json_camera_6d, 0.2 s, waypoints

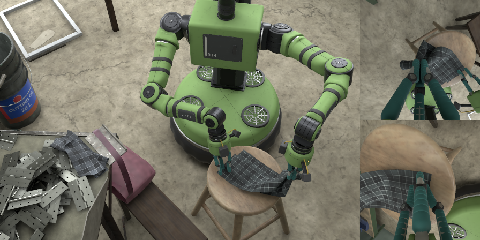R 168 187 1586, 19 85 49, -94 2 34, 27. L 378 189 1406, -3 71 70, -86 34 -38, 4. Camera 1872, -7 -58 -81
{"right": {"position": [0.168, 0.187, 1.586], "rotation": [-0.280, 0.530, -0.800, -0.940, 0.017, 0.341], "gripper": 0.027}, "left": {"position": [0.378, 0.189, 1.406], "rotation": [0.510, 0.614, -0.603, -0.860, 0.341, -0.380], "gripper": 0.004}}

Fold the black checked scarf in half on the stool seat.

{"right": {"position": [0.162, 0.185, 1.590], "rotation": [-0.281, 0.531, -0.800, -0.940, 0.017, 0.341], "gripper": 0.027}, "left": {"position": [0.378, 0.189, 1.406], "rotation": [0.510, 0.614, -0.603, -0.860, 0.341, -0.380], "gripper": 0.000}}
